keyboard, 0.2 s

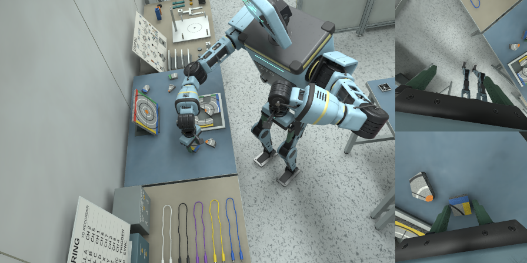R -213 1276 832, 0 100 0, -60 0 -80, 52. L 159 985 685, 0 100 0, -65 0 76, 110. Base. Camera 2158, -12 80 58, 99 15 0

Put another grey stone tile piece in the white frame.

R> x40
